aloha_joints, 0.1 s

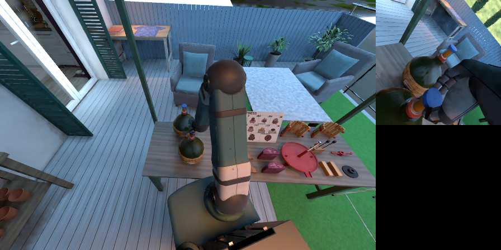R joints 6 31 135 -24 0, 507 -32 1075, 2 0 -100, 99 -10 2, 39, tips 15 18 125, 21 73 125, 4 72 125. Torso joints 858. Base. Head -17 52. Camera 12 151 1804, 59 -18 -78, -29 -96 0
[0.105, 0.534, 2.354, -0.413, -0.004, 0.41, 0.015, 0.018, 0.125, 0.021, 0.073, 0.125, 0.004, 0.072, 0.125, 0.858, 0.000, 0.000, 0.000, -0.299, 0.902]

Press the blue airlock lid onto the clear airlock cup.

[0.104, 0.534, 2.354, -0.413, -0.003, 0.58, 0.015, 0.011, 0.125, 0.021, 0.082, 0.125, 0.004, 0.081, 0.125, 0.858, 0.000, 0.000, 0.000, -0.298, 0.901]
